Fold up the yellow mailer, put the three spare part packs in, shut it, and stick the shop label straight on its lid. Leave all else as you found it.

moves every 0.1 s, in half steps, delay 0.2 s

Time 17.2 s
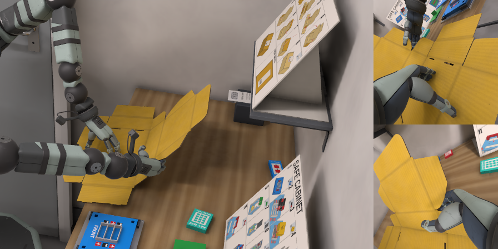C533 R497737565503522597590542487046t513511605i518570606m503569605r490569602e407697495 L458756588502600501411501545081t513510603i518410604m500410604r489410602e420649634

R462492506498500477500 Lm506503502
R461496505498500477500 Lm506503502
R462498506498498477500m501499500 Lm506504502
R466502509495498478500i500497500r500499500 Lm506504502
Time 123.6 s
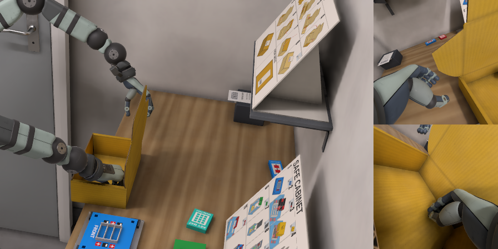C533 R472756548507597524593485535000t512534602i518541605m504539603r490540600e394676499 L485729605492587452401486492040t512487604i517435605m503435605r490434602e399655634

L520500487493470514500
L509500475495482508500
L500500464
L494498458
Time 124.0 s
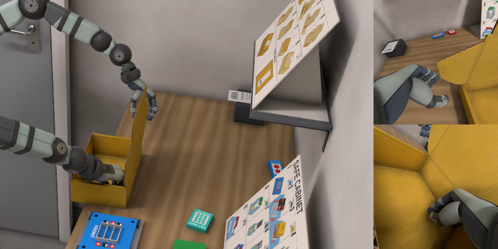C533 R472756548507597524593485535000t512534602i518541605m504539603r490539600e394676499 L490729601493583444408474472040t512487604i517435605m503435605r490434602e401657631

L487500461501500498500
L467502478504504491500
L445504497507508483500
L441506499511512476500
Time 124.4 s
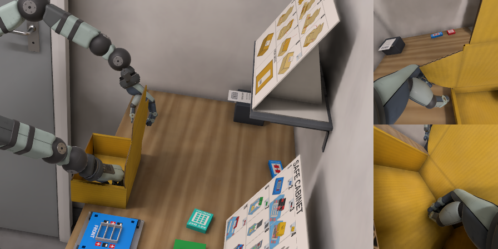C533 R473756548507597524593485535000t512534602i518541605m504539603r490539600e394676499 L486729594495584445407477472040t512487604i517435605m503434605r490434602e400654628

L449506490513514473500
Rt500502500 L465504480515514474500
Rt501512496i499492497m500500501 L479502474517514478500i500503500
Rt503523489i498486493m500497499 L486500474517512478500
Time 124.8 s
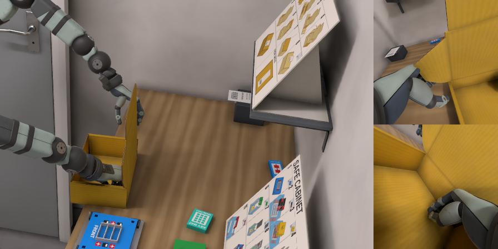C533 R472756548507597523593485534000t512534602i518541605m504537602r490539600e394676499 L477730595506587451403495478042t512487604i518432605m503434605r490434602e393645628

Rt504528486i498483492m500496499 L488498475517512478500i501504500
L490496475520512477500
L497494472523512477500i501503500
L498494470524512475500
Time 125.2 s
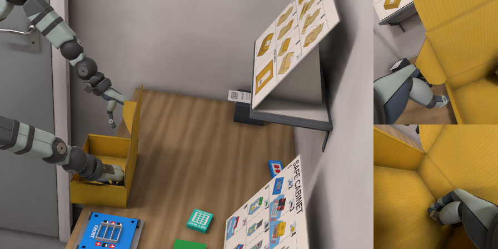C533 R472757548507597524593485535000t512539602i517541605m503537602r490538599e394676499 L474730591518591462402514487041t512487604i517434605m503434605r490434602e391643622

Ri499485492 L500496471521512475500
Ri499485492 L504496472520510477500i502501500
Rt506523487 L508498474521510478500i502500501
Rt504516492i499490495m501498500 L509498472521510478500i502499501
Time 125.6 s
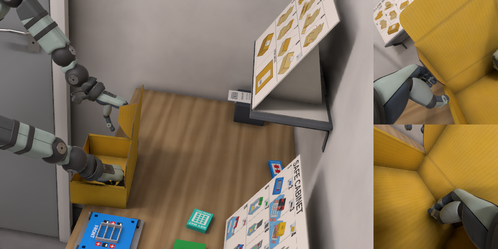C533 R472757548507597524593485535000t511540602i517539604m503537602r490538600e394676499 L474730587532592475405532498039t512487604i517437605m503434605r490434602e391642613

Rt502508496i500495498m501500501 L510498473521510478500i502498501
Rt501499500i501500500m500503502 L515500467523508477500i502497500
Rt500497500i501500500m500503503 L518504462523508477500i502496500
L523506465521506478500i501495500
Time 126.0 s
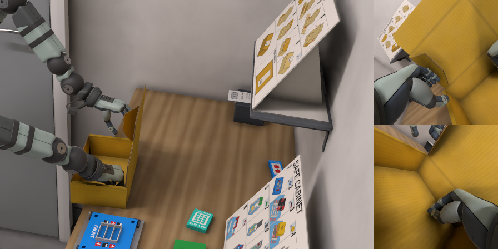C533 R472756548507597524593485535000t512540602i519541605m503538602r490539600e394676499 L476729582545588488412546511039t512487604i518438606m503434605r490434602e391644603

Ri500499500m499504503 L526506474519506482500i500495500e518532476
Rt499499500 L528506480i500496500e522526500
L527506489502500497500e521522509
L518504495i499498500m500498500e513514506
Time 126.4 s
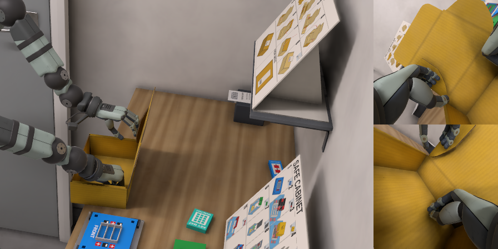C533 R472756547507597524593485535000t512537602i520542606m503538603r490539600e394676499 L481730576557582498420556522040t512487604i519434606m503436605r490434602e394650598

L500502500501500503500
Rt500499500 L465500510496500509500
L431496522491500518500i500497500
L413490527489500524500i500499500
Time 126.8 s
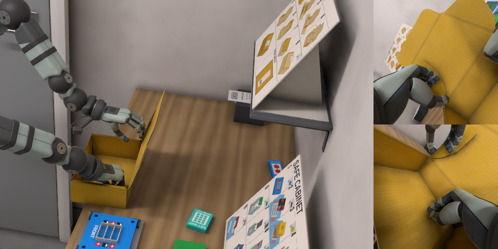C533 R472756548507597524593485535000t512537602i519542605m503539603r490539600e394676499 L483730576557582499420556522041t512487604i518434605m503434605r490434602e394649600

L415490528489500524500
L435492529494502524500i500501500
L458492532498506525500
Rt500499500 L474494536501508524500
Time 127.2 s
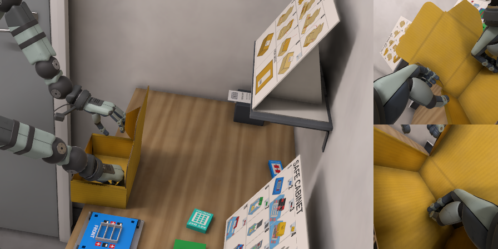C533 R472756548507597524593485535000t512536602i519542605m503539603r490539600e394676499 L465729581543590492412544518041t512487604i518433605m503434605r490434602e385638608

L481494536500508522500i500501500
L489496521501504513500
L496498507501502506500
Rm499504503
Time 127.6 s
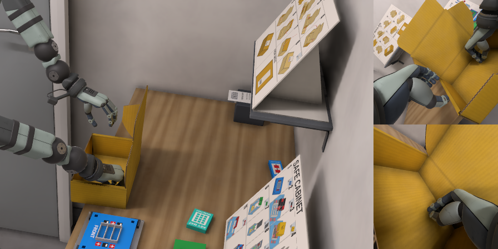C533 R472756548507597524593485535000t512536602i519541605m503539603r490539600e394676499 L459728589528595490407530523041t512487604i518434605m503434605r490434602e382634618

hold
R492514497 Lt500498500i500502500m500501500r500502500
R492496497 L504502493498500503500t500495500i500505500m500504500r500505500
R492476497 L510502488496502507500
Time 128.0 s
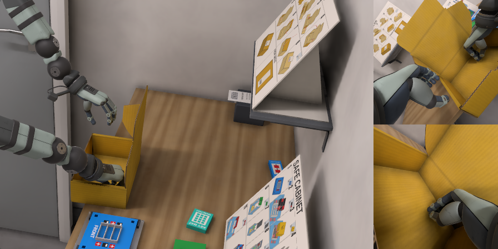C533 R472756548506597524593485535000t512536601i519541605m503540604r490540601e394676499 L459728589526596490407528523040t512487604i518435605m503434605r490435602e382634618

R497456498 L513502484495502508500i500505500m500504500r500505500
R497444501m500499500 L510502485495502508500t500496500i500505500m500504500r500505500
R496444499 L510502485493502510500i500505500m500504500r500505500
R496448499 L510502485493502510500t500497500i500505500m500504500r500505500
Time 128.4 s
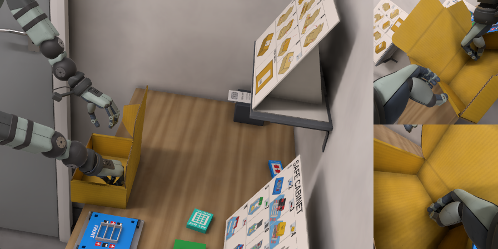C533 R472749547505597524593486534000t511535602i519541605m502542606r489542602e392670498 L462729586520597486406523524030t512482604i518440605m503439605r490441602e384636619

R498448499m501499499 L513504484495502508500t500497500i500505500m500504500r500505500
R498450499t501501500 L513504484496502509500t500497500i500505500m500504500r500505500
R498448499 L513504484496502509500t500497500i500505500m500504500r500505500
R496450495500504500500 L510506485495504508500t500496500i500505500m500504500r500505500
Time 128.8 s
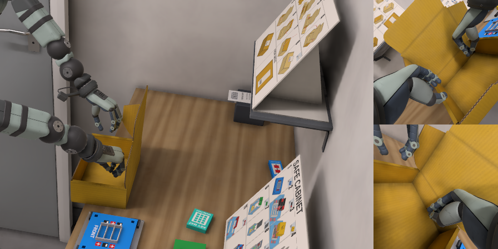C533 R472738547505597524593486534000t511535602i519541605m503541605r489542602e389663498 L464729582513598482405517524021t512479604i518446605m503444605r490447602e387638619

R491466477503516502500t501495501i501505501m500505500r500506501 L507518486495504504500t500496500i500505500m500504500r500505500
R483486460507526504500t501484502i501516503m500514501r500512501e484488470 L507530486497506501500t500496500i500505500m500504500r500505500
R481494449507532507500t501477501i501526502m499522500r500522501e483490465 L507536483499508502500t500496500i500506500m500504500r500505500
R480494446507534507500t501480501i500521501m500518500r500517500 L505536482499508502500t500496500i500506500m500504500r500505500
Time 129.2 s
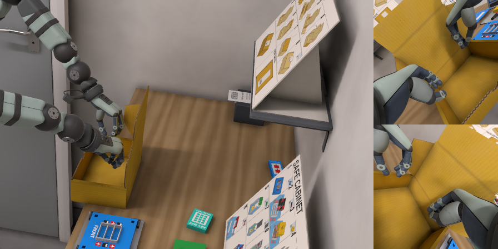C533 R470730543507596526596487524001t512531603i520543606m503546605r489547603e385658494 L467733579508597479405514527012t512475604i518452606m503448605r490453602e391643619

R479494448507534507500t500488500i499515499m501512500r500510499 L504534483498508499500t500496500m500504500
R478494450507534507500r500506499 L504536486498506499500t500496500m500504500
R480492451507534504500t500499500i499504498 L505536484497506501500t500496500m500505500
R480494451507532504500m500501500 L505536484497508501500t500496500m500505500
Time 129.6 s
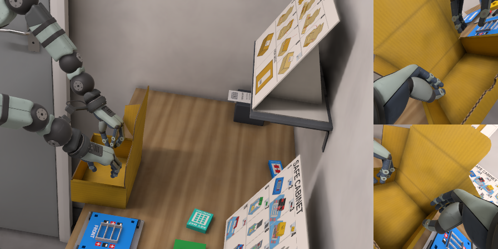C533 R466729531509595530600492497040t512512604i519564607m503564606r489563602e380654488 L468742575506597478406514533003t513470604i518457606m503453605r490457602e397649618

R481494449507532507500 L505536484497508501500t500496500m500504500
R483494453507532507500t500501501i499500499 L504536486498506499500t500496500
R489496473504520505500 L501530491t500498500i500502500m500501500
R494498491 L499524497500502500500t501491497i499506498m500502499
